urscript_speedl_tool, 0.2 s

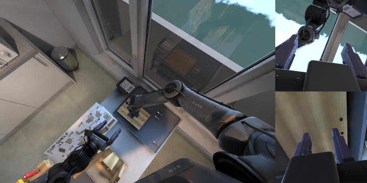R -35 993 138, -6 100 -7, -65 -9 -75, 43. L -142 672 28, 49 57 66, -87 22 45, 88. Base. Camera 1051, 0 94 33, 100 0 0

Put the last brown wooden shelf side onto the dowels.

speedl(in_tool([-0.015, -0.091, -0.002, -0.37, 0.02, 0.00]), a=5) # right
rq_move(139) # right
speedl(in_tool([0.008, -0.026, 0.117, -0.26, 0.27, -0.55]), a=5) # left
rq_move(16) # left
set_base([0.000, 0.000, 0.00])
